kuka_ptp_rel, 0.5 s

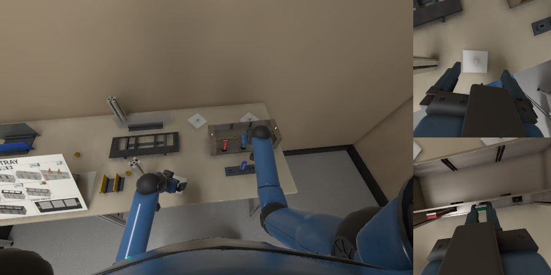R joints 7 11 83 4 -68 -9, 595 -262 90, 43 1 -90, 2 -100 0, 21. L joints -15 -16 118 7 -76 -16, 408 104 124, 38 -22 -90, -50 -87 0, 94. Torso joints 845. Base. Camera 100 -7 908, 55 -6 -83, -10 -99 0

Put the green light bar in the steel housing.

R: PTP_REL {A1 -0.01, A2 -0.19, A3 0.69, A4 -0.06, A5 -0.21, A6 -0.05}
R: GRIP(38.3)
L: PTP_REL {A1 0.02, A2 -0.13, A3 0.02, A4 0.02, A5 0.14, A6 -0.03}
